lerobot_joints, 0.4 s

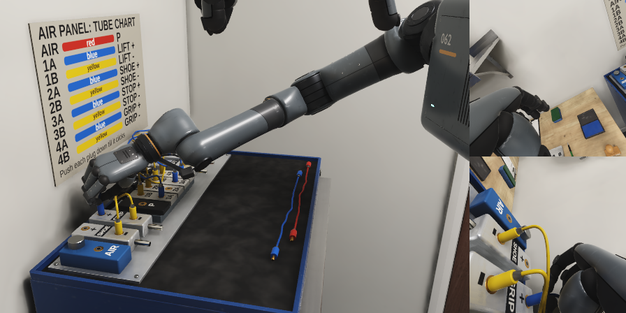R joints 44 41 -57 78 22 -21 10, 750 -124 62, 58 -8 -81, 56 76 33, 0, tips 14 36 107, 24 52 107, 6 44 68, -13 41 61. L joints 70 129 -43 114 -63 72 -165, 417 333 442, 1 0 -100, -100 0 -1, 96, tips 17 13 122, 29 -106 123, 6 -107 125, -18 -107 121. Torso joints 796. Base. Camera 460 652 453, 1 -94 -35, -100 -1 0
{"right_j1.pos": 44.1, "right_j2.pos": 40.6, "right_j3.pos": -56.6, "right_j4.pos": 78.1, "right_j5.pos": 22.5, "right_j6.pos": -20.9, "right_j7.pos": 10.1, "right_grip.pos": 0, "right_thumb_x.pos": 13.8, "right_thumb_y.pos": 35.6, "right_thumb_z.pos": 106.6, "right_index_x.pos": 24.5, "right_index_y.pos": 52.3, "right_index_z.pos": 107.2, "right_middle_x.pos": 5.6, "right_middle_y.pos": 43.9, "right_middle_z.pos": 68.1, "right_ring_x.pos": -13.3, "right_ring_y.pos": 41.4, "right_ring_z.pos": 60.9, "left_j1.pos": 69.5, "left_j2.pos": 128.6, "left_j3.pos": -43.2, "left_j4.pos": 113.8, "left_j5.pos": -62.6, "left_j6.pos": 72.1, "left_j7.pos": -164.8, "left_grip.pos": 100, "left_thumb_x.pos": 16.9, "left_thumb_y.pos": 12.6, "left_thumb_z.pos": 122.0, "left_index_x.pos": 29.1, "left_index_y.pos": -106.0, "left_index_z.pos": 123.5, "left_middle_x.pos": 5.6, "left_middle_y.pos": -106.9, "left_middle_z.pos": 124.6, "left_ring_x.pos": -18.0, "left_ring_y.pos": -107.0, "left_ring_z.pos": 121.0, "t1.pos": 795.8, "forward.pos": 0.0, "left.pos": 0.0, "turn_left.pos": 0.0}

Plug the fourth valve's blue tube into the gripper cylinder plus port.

{"right_j1.pos": 44.2, "right_j2.pos": 41.0, "right_j3.pos": -56.9, "right_j4.pos": 78.3, "right_j5.pos": 23.0, "right_j6.pos": -21.5, "right_j7.pos": 10.0, "right_grip.pos": 0, "right_thumb_x.pos": 17.8, "right_thumb_y.pos": 39.6, "right_thumb_z.pos": 105.6, "right_index_x.pos": 24.5, "right_index_y.pos": 48.3, "right_index_z.pos": 106.3, "right_middle_x.pos": 5.6, "right_middle_y.pos": 43.9, "right_middle_z.pos": 69.1, "right_ring_x.pos": -13.3, "right_ring_y.pos": 41.4, "right_ring_z.pos": 61.4, "left_j1.pos": 69.3, "left_j2.pos": 128.0, "left_j3.pos": -42.7, "left_j4.pos": 113.4, "left_j5.pos": -63.0, "left_j6.pos": 72.5, "left_j7.pos": -164.4, "left_grip.pos": 100, "left_thumb_x.pos": 16.8, "left_thumb_y.pos": 12.6, "left_thumb_z.pos": 122.0, "left_index_x.pos": 29.1, "left_index_y.pos": -106.0, "left_index_z.pos": 123.5, "left_middle_x.pos": 5.6, "left_middle_y.pos": -106.9, "left_middle_z.pos": 124.6, "left_ring_x.pos": -18.0, "left_ring_y.pos": -107.0, "left_ring_z.pos": 121.0, "t1.pos": 795.1, "forward.pos": 0.0, "left.pos": 0.0, "turn_left.pos": 0.0}
